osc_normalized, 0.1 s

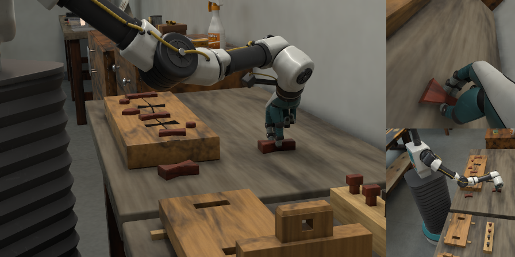R 540 -433 26, 0 0 -100, 77 64 0, 19, tips 15 28 125, 24 62 126, 6 62 125, -10 40 66, -21 39 59. Base. Camera -834 -1084 443, 81 53 -24, 54 -84 -5

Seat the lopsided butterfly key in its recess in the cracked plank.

[0.000, 0.000, 0.000, 0.000, 0.000, 0.000, 0.67, 0.000, 0.000, 0.000, -0.002, -0.012, -0.002, 0.000, 0.007, -0.002, 0.000, 0.000, 0.000, 0.000, 0.000, 0.000, 0.000, 0.000, 0.000]
